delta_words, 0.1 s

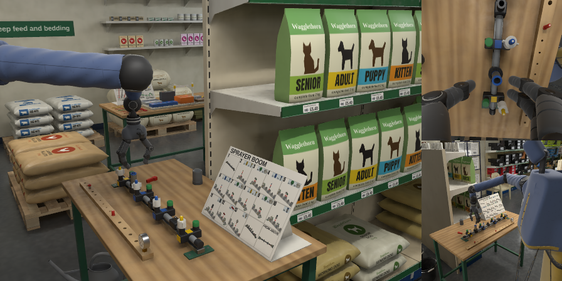R -342 571 1645, -1 100 0, -84 -1 -54, 66, tips 0 -45 176, 15 44 178, -15 44 178. Base. Camera 1584, 0 28 96, 100 1 0

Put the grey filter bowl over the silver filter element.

R right 39 up 1 away 21 tipaway 0 open 1t500500500i500500500m500501500 B500500500
